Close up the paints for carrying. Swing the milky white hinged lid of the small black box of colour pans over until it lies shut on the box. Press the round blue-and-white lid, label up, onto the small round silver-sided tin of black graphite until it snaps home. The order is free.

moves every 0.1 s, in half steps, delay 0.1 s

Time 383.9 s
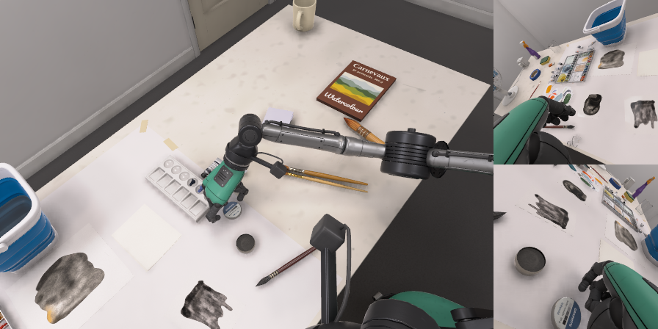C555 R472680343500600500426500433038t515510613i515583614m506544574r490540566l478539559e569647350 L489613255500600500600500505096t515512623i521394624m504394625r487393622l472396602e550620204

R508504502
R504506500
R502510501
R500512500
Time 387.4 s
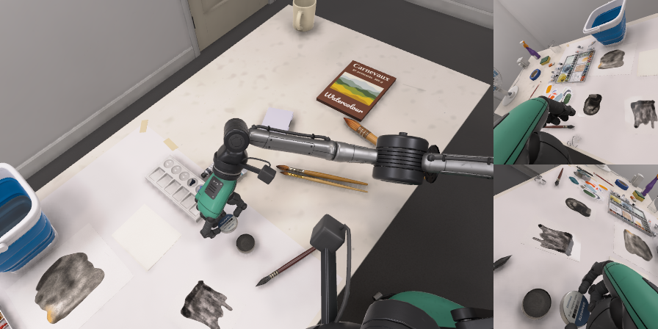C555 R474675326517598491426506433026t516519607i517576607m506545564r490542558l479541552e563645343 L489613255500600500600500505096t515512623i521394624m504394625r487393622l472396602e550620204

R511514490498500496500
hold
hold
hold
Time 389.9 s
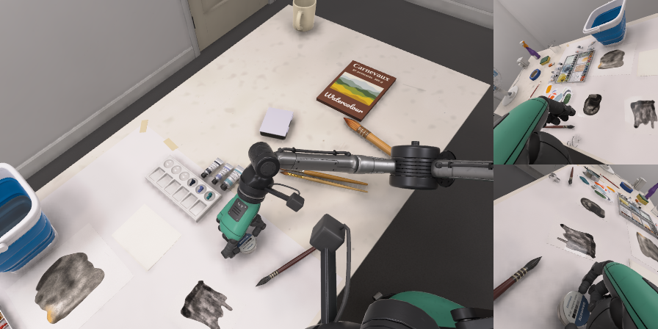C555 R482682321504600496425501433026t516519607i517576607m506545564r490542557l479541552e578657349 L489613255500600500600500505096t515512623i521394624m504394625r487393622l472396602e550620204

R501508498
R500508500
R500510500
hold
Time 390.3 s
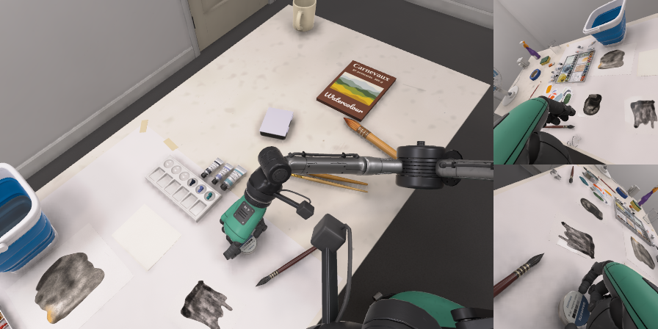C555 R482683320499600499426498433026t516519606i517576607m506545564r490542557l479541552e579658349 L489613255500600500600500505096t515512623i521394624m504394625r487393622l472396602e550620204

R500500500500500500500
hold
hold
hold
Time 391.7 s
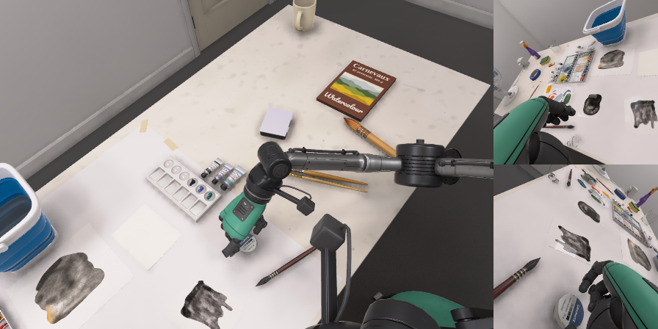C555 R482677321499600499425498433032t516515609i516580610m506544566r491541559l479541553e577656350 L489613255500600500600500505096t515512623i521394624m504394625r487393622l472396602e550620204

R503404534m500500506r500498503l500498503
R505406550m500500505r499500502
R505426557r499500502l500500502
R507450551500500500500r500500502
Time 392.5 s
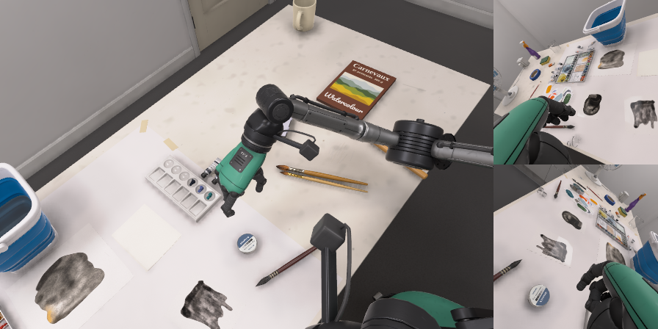C555 R484654334499600499426499433043t515507620i515587620m506544574r490540565l478538559e574646356 L489613255500600500600500505096t515512623i521394624m504394625r487393622l472396602e550620204

hold
hold
hold
hold
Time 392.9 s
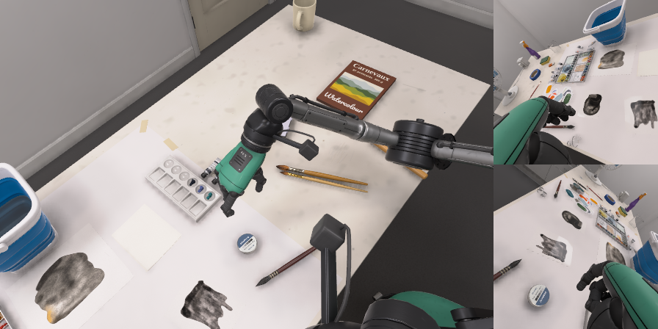C555 R484654334499600499426499433043t515507620i515587620m506544574r490540566l478539560e574646356 L489613255500600500600500505096t515512623i521394624m504394625r487393622l472396602e550620204

hold
hold
hold
hold
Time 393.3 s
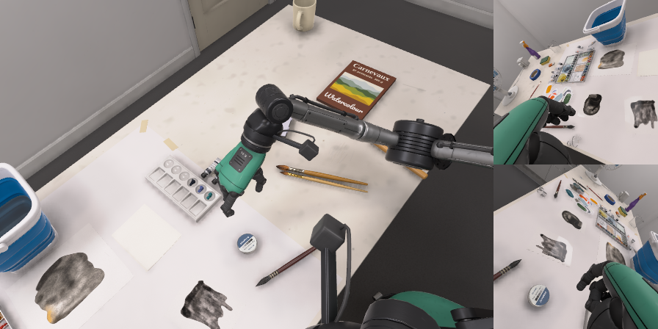C555 R484654334499600499426499433043t515507620i515587620m506544574r490540566l478539560e574646356 L489613255500600500600500505096t515512623i521394624m504394625r487393622l472396602e550620204

done
